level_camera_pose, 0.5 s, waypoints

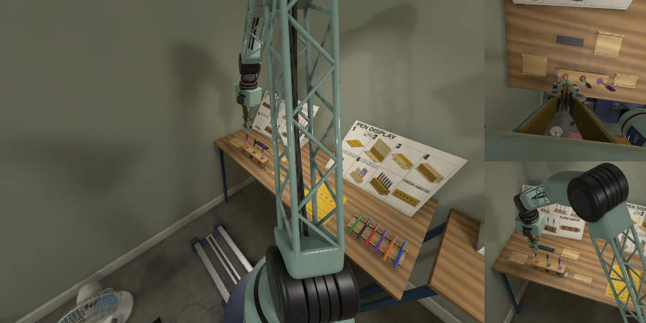R 31 500 837, 0 100 0, 63 0 -78, 0. Camera 684, 0 67 74, 100 0 0
R508625459500600500563500422000

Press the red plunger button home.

R508627459500600500563500422000
